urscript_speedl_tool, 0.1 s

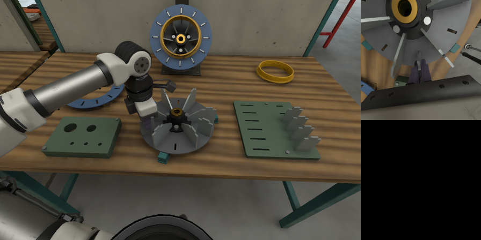R -106 426 375, 0 100 0, 47 0 -88, 5. Base. Camera 500, 0 73 68, 100 0 0

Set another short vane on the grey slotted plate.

speedl(in_tool([0.000, -0.001, 0.011, 0.00, 0.00, 0.00]), a=5)
rq_move(255)
set_base([0.000, 0.000, 0.00])
